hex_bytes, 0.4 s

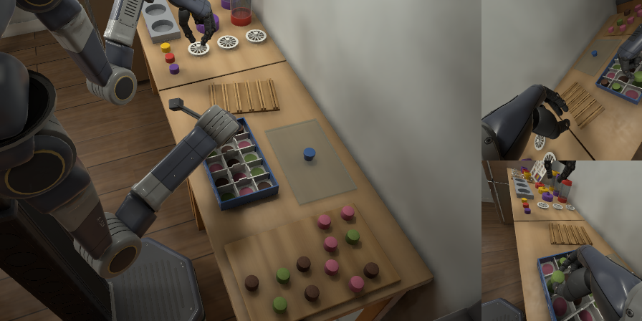R -80 776 673, -30 95 12, 39 0 92, 13, tips 15 27 125, 15 67 126, 7 44 71, -10 40 63, -21 40 57. L -115 640 909, 0 100 0, -100 0 5, 13, tips 15 -33 124, 24 -61 126, 6 -61 126, -10 -40 66, -22 -39 59. Base. Camera 852, 0 79 61, 100 0 0

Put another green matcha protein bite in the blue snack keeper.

80080181C800800800FFF8008008008008008008008008008008008008008008008047FF7FE800800800DCC800800800800800800800800800800800800800800800800800800
